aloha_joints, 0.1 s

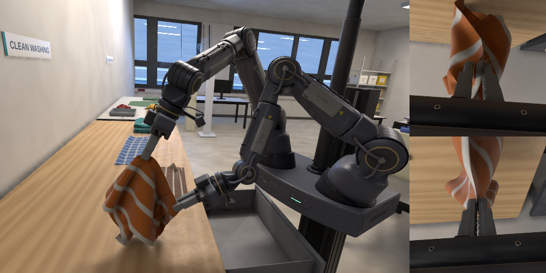R joints -24 41 -7 78 -38 52 56, 617 -111 1095, 40 -15 -91, 34 94 0, 3. L joints -62 76 -36 110 14 -43 20, 536 -80 936, 84 -30 -45, 34 94 0, 12. Torso joints 592. Base. Camera 797 446 1318, -52 -81 -28, -85 52 7
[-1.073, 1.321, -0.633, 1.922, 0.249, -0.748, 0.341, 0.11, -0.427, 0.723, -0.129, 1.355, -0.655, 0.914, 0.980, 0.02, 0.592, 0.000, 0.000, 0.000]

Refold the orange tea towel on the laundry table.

[-1.072, 1.320, -0.633, 1.921, 0.247, -0.746, 0.341, 0.33, -0.428, 0.723, -0.129, 1.355, -0.655, 0.915, 0.980, 0.01, 0.592, 0.000, 0.000, 0.000]
